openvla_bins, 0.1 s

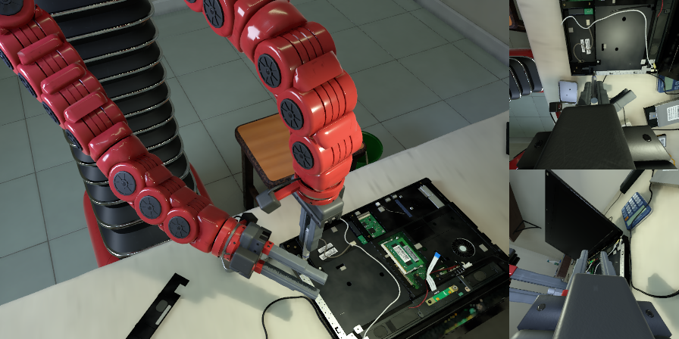R 97 184 705, 89 43 -17, -30 82 49, 24. L 91 118 742, 0 66 75, 51 65 -57, 10. Camera 763, -1 -66 -75

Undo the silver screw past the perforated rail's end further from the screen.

128 128 128 128 128 128 76 128 128 128 128 157 161 0
